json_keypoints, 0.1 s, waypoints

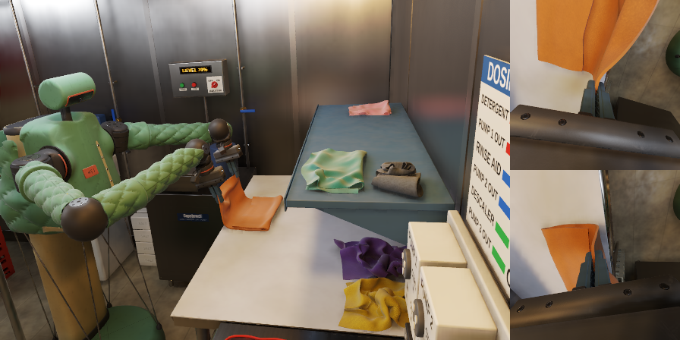R 705 -24 1014, 27 11 -96, -95 -12 -28, 3. L 686 209 1023, 27 -2 -96, -96 -3 -27, 3. Base. Camera 1306 -1340 1646, -30 89 -34, 95 30 -8
{"right": {"points": [672.2, -36.8, 1128.5, 715.5, -22.3, 1016.9, 693.7, -25.1, 1010.4]}, "left": {"points": [653.1, 211.6, 1138.0, 674.9, 208.5, 1019.5, 696.8, 209.2, 1025.6]}, "base": [0.0, 0.0, 0.000]}

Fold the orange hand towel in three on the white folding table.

{"right": {"points": [726.7, -33.7, 1132.5, 757.2, -20.7, 1016.7, 737.7, -23.2, 1013.0]}, "left": {"points": [717.2, 213.8, 1142.9, 718.4, 208.8, 1022.6, 738.3, 209.5, 1024.4]}, "base": [-0.7, -0.3, 0.000]}
